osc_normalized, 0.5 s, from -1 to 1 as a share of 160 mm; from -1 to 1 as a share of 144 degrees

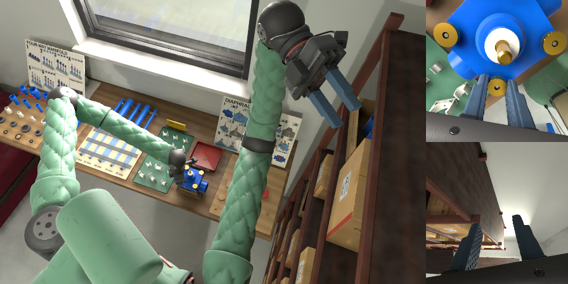R 423 -306 1091, -63 -76 -13, 4 -20 98, 40. L 575 179 114, 0 0 -100, -76 -66 0, 23. Base. Camera 46 -250 1482, 49 23 -84, 44 -90 1

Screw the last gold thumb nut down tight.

[0.000, 0.003, 0.000, 0.000, 0.000, 0.000, 0.26, 0.002, 0.003, -0.001, 0.000, 0.000, -0.007, 0.30, 0.000, 0.000, 0.000]
